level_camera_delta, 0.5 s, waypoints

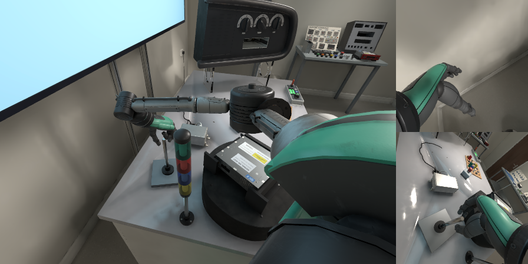R -120 453 498, 1 100 0, 77 0 64, 26, tips 14 26 125, 24 67 125, 6 67 126, -10 41 66, -22 39 59. L -497 465 48, 1 100 -1, 97 -1 -23, 96, tips 15 12 123, 21 -106 124, 4 -106 125, -13 -107 122, -28 -104 102. Base. Head -42 38. Camera 1411, 2 64 77, 100 -3 0

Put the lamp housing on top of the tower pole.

R517490482500500501501t500500500i500500500m500499500r500500500l500500500 L500500500 B500500500
